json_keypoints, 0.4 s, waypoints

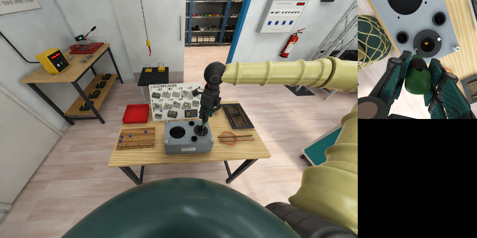R 556 -190 319, 0 -1 -100, 72 -70 1, 31. Base. Head -5 48. Camera 128 -8 778, 67 -6 -74, -9 -100 0
{"arm": {"points": [555.9, -188.6, 438.6, 537.6, -172.0, 318.4, 573.9, -207.3, 318.7]}, "base": [0.0, 0.0, 0.000], "head": [-0.087, 0.838]}

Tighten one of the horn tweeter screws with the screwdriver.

{"arm": {"points": [556.1, -191.8, 436.2, 556.9, -182.3, 316.2, 555.7, -202.4, 316.3]}, "head": [-0.086, 0.838]}
